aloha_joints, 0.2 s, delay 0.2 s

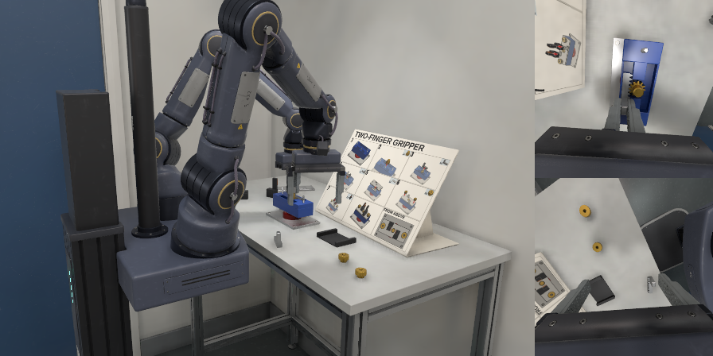R joints -15 6 -5 124 -23 56 -44, 329 -202 1001, 0 1 -100, -93 38 0, 110. L joints -36 40 -23 100 -6 49 113, 455 85 939, 0 0 -100, -100 -2 0, 9. Torso joints 530. Base. Camera -314 -1079 1326, 49 84 -24, 87 -50 0
[-0.629, 0.697, -0.402, 1.743, -0.111, 0.853, 1.965, 0.08, -0.268, 0.100, -0.094, 2.172, -0.404, 0.971, -0.762, 1.00, 0.530, 0.000, 0.000, 0.000]

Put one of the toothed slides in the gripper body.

[-0.627, 0.698, -0.401, 1.742, -0.111, 0.853, 1.960, 0.20, -0.268, 0.101, -0.094, 2.172, -0.404, 0.971, -0.762, 1.00, 0.530, 0.000, 0.000, 0.000]
